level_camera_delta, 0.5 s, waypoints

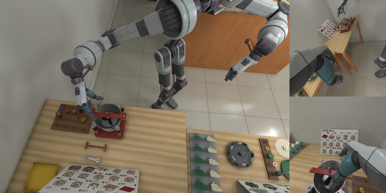R -239 870 423, 53 84 -13, -19 -4 -98, 74, tips 21 -5 153, 21 124 154, 9 54 92. L 587 887 667, -3 100 1, 78 2 62, 23, tips 21 -28 153, 22 -88 154, 9 -54 93. Base. Camera 1113, 3 87 50, 100 -3 0

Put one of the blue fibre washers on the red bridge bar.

R420549551511530529481t500510501i500479499m500500500 L500500500500500500501t500500500i500500500m500500500 B501500500
